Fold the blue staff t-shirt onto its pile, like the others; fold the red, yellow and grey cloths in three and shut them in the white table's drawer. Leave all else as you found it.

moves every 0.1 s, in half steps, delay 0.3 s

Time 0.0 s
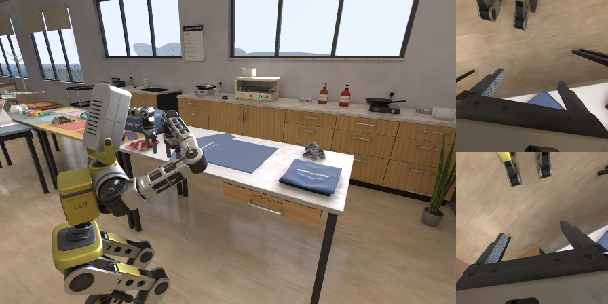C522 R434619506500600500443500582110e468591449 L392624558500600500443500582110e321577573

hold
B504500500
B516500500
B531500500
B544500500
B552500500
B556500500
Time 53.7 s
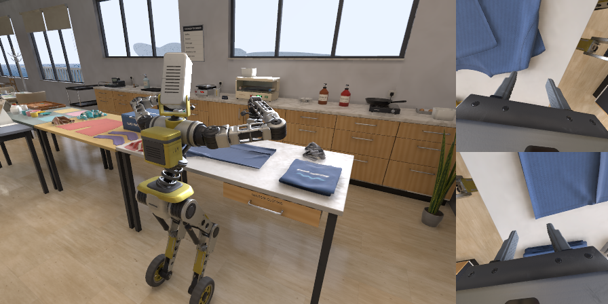C522 R537612567500600500550500586059e556576502 L422612629500600500449500414059e353574631

B455500500
B466500500
B479500500
hold
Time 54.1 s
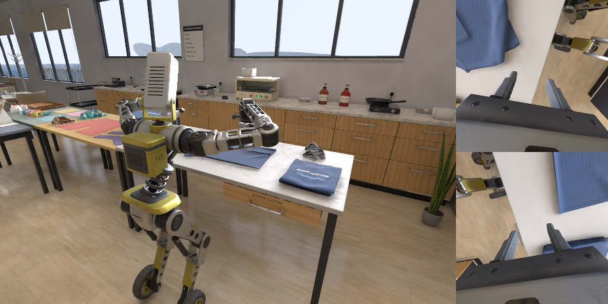C522 R524612546500600500550500586059e543576481 L409612607500600500450500414059e340574609

hold
hold
hold
hold
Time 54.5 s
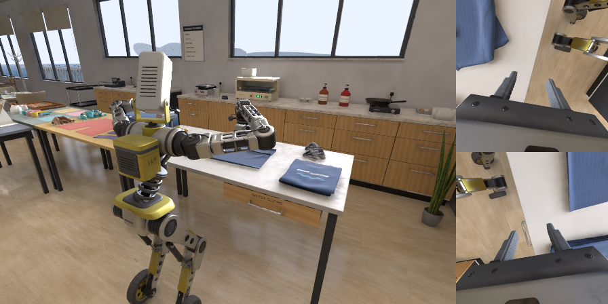C522 R520612539500600500550500586059e538576472 L405612600500600500450500414059e335574600

hold
L502500501500498500500
R504502506 L503500503500492500500
R511506512 L507502509500484500500
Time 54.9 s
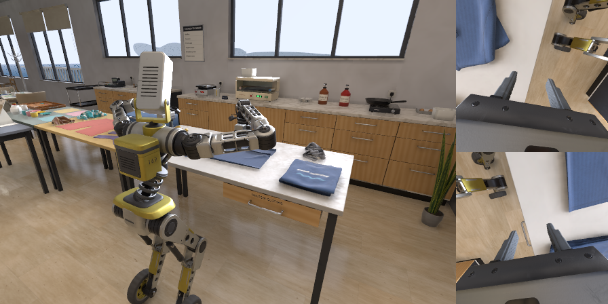C522 R520612539500600500550500586059e538576472 L406612601500600500450500414059e335574601

R517510519 L512504513500474500500
R520512522 L516506514500468500500
R521514524 L517510517500466500500
R521516524500500500503 L519512517500466500503
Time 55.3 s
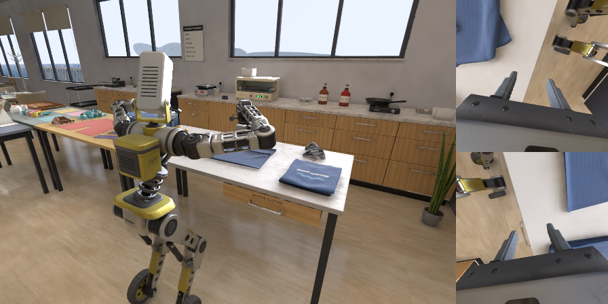C522 R522613541500600500550500586059e538576473 L407612602500600500458500409059e336574601

R521520524 L518514515500466500500
R520522526500500500496 L518516515500466500495
R520522526 L517520517500466500500
R520524526 L517522517500466500500
